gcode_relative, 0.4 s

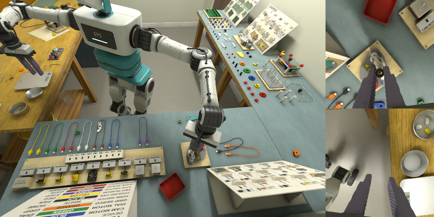R 388 -324 197, 0 0 -100, 32 -95 1, 34. L 402 655 145, 0 0 -100, 0 -100 0, 16. Base. Camera 691 617 782, -54 -23 -81, -43 90 2

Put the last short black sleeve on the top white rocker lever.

T2 G91 G1 X-0.4 Y0.1 Z-7.0 A0.0 B0.0 C0.0 S0.0
